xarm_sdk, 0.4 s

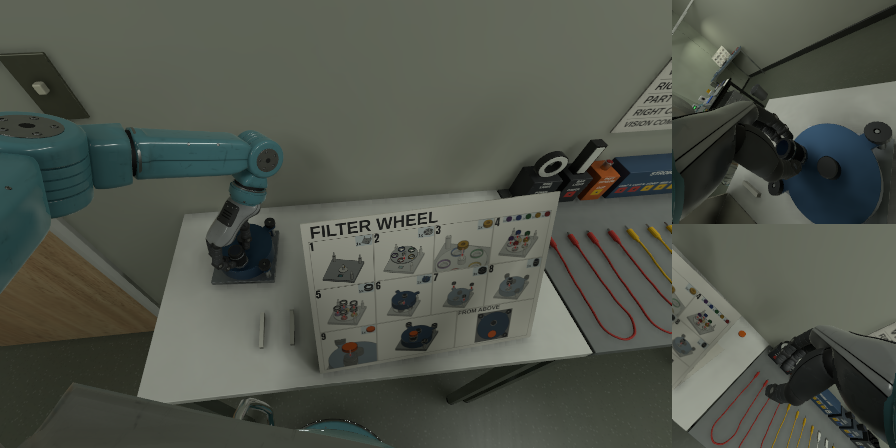R 467 -438 343, 0 0 -100, 92 39 0, 34, tips 15 22 125, 24 72 125, 6 71 125. L 420 278 85, 0 0 -100, 91 -40 0, 31, tips 14 -23 124, 25 -69 126, 6 -70 126. Base. Head 10 52. Camera 121 13 621, 60 11 -79, 18 -98 0
right.set_servo_cartesian([467.5, -438.4, 343.2, 179.8, -0.1, 112.7])
right.set_gripper_position(305)
right.move_thumb(15.2, 22.0, 124.6)
right.move_index(24.2, 71.7, 125.5)
right.move_middle(6.1, 71.2, 125.2)
left.set_servo_cartesian([420.0, 277.9, 85.1, -179.9, -0.1, 66.1])
left.set_gripper_position(276)
left.move_thumb(14.2, -23.2, 124.1)
left.move_index(24.6, -69.0, 125.6)
left.move_middle(5.8, -69.7, 125.6)
base.move(0.0, 0.0, 0.0)
head.move(10.4, 52.1)

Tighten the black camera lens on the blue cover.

right.set_servo_cartesian([467.5, -438.3, 343.1, 179.8, -0.1, 112.7])
right.move_thumb(15.4, 22.1, 124.3)
right.move_index(23.8, 71.6, 125.2)
right.move_middle(6.2, 71.0, 125.2)
left.set_servo_cartesian([419.6, 278.4, 84.2, -179.9, -0.3, 119.7])
left.set_gripper_position(330)
left.move_thumb(14.3, -20.8, 124.1)
left.move_index(24.2, -73.0, 125.6)
left.move_middle(5.8, -72.7, 125.7)
base.move(0.1, -0.2, 0.0)
